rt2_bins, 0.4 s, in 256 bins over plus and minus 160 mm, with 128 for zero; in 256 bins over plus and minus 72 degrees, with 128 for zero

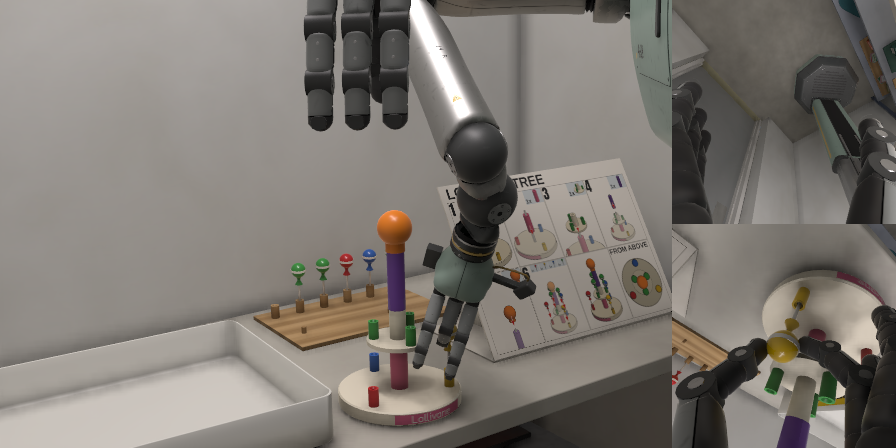R 364 -205 112, 24 -37 -90, 19 92 -33, 23, tips 0 -22 145, 23 78 145, 0 19 146, -23 78 145. L 389 403 506, 0 0 -100, 0 -100 0, 126, tips 0 76 145, 23 -74 147, 0 -74 147, -23 -74 147. Base. Camera 315 1023 562, 16 -96 -23, -99 -15 -4

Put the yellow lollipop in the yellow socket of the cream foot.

0 125 129 132 128 128 127 175 128 120 128 128 138 122 128 136 128 128 138 123 128 128 128 128 128 128 0 128 128 128 128 128 128 128 128 128 128 128 128 128 128 128
